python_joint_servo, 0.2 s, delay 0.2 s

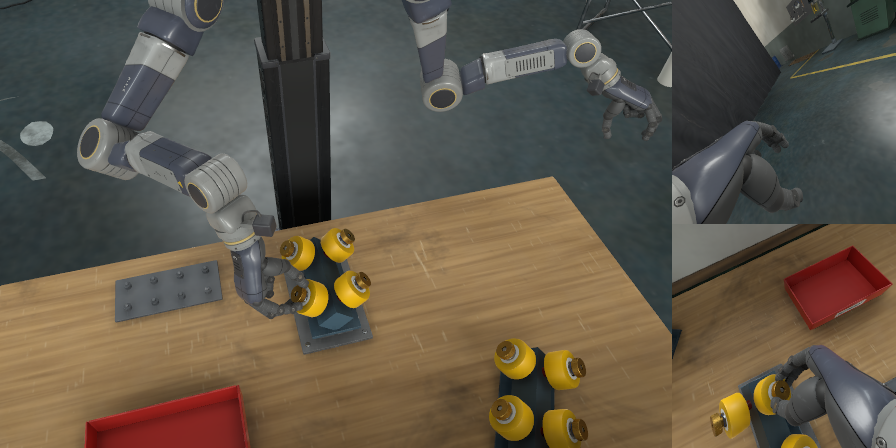R joints 49 50 -74 95 48 -80 96, 525 -129 125, 0 71 -71, 60 -56 -56, 21, tips 16 29 124, 24 64 126, 5 65 125, -10 43 56, -22 42 51. L joints 92 23 -18 85 23 -58 -15, 266 698 80, 19 16 -97, -49 -84 -23, 62, tips 15 -8 124, 24 -85 125, 6 -85 125, -10 -40 67, -21 -39 59. Torso joints 665. Base. Camera 1009 -187 870, -63 16 -76, 26 97 0
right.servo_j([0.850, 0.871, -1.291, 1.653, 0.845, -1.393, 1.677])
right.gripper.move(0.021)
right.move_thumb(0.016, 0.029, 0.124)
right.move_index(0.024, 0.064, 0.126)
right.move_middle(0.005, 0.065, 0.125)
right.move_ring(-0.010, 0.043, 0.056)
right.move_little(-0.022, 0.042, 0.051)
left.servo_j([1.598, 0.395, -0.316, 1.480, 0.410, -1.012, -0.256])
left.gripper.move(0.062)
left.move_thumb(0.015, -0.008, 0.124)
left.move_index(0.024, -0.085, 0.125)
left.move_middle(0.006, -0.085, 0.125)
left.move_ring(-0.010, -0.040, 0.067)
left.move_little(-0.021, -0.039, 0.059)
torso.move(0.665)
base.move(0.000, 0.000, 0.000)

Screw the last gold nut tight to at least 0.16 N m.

right.servo_j([0.685, 0.956, -1.191, 1.510, 0.944, -1.631, 2.003])
right.gripper.move(0.006)
right.move_thumb(0.018, 0.045, 0.120)
right.move_index(0.022, 0.055, 0.123)
right.move_middle(0.006, 0.058, 0.122)
right.move_ring(-0.010, 0.042, 0.056)
right.move_little(-0.021, 0.042, 0.051)
left.servo_j([1.599, 0.396, -0.315, 1.483, 0.410, -1.016, -0.255])
left.move_thumb(0.015, -0.009, 0.124)
left.move_index(0.024, -0.084, 0.125)
left.move_ring(-0.010, -0.040, 0.066)
torso.move(0.664)
